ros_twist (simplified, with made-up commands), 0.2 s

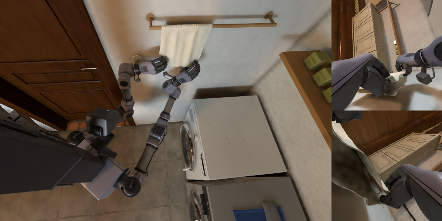R 769 -117 1241, 90 -10 43, -39 -62 68, 17, tips 15 30 125, 22 62 125, 5 62 125, -12 61 122, -31 62 109. L 654 13 1241, 96 -28 -6, 23 86 -46, 0, tips 16 -43 120, 21 -56 123, 5 -60 124, -12 -59 122, -31 -60 109. Base. Camera 164 -319 1896, 36 21 -91, 59 -81 4

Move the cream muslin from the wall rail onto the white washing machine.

right_twist: {linear: {x: 0.001, y: 0.011, z: -0.010}, angular: {x: 0.02, y: -0.04, z: -0.04}}
right_gripper: {position: 0.008}
right_thumb: {thumb_x: -0.001, thumb_y: 0.010, thumb_z: 0.000}
right_index: {index_x: -0.001, index_y: -0.020, index_z: 0.000}
right_middle: {middle_x: 0.000, middle_y: -0.017, middle_z: 0.001}
right_ring: {ring_x: 0.000, ring_y: -0.007, ring_z: 0.000}
right_little: {little_x: 0.002, little_y: -0.013, little_z: 0.000}
left_twist: {linear: {x: 0.001, y: 0.011, z: -0.008}, angular: {x: 0.00, y: 0.00, z: 0.00}}
left_gripper: {position: 0.000}
left_thumb: {thumb_x: 0.009, thumb_y: -0.052, thumb_z: -0.035}
left_index: {index_x: -0.006, index_y: 0.031, index_z: -0.018}
left_middle: {middle_x: 0.000, middle_y: 0.020, middle_z: -0.007}
left_ring: {ring_x: 0.002, ring_y: 0.007, ring_z: 0.000}
left_little: {little_x: 0.000, little_y: 0.000, little_z: 0.000}
cmd_vel: {linear: {x: 0.000, y: 0.000}, angular: {z: 0.00}}
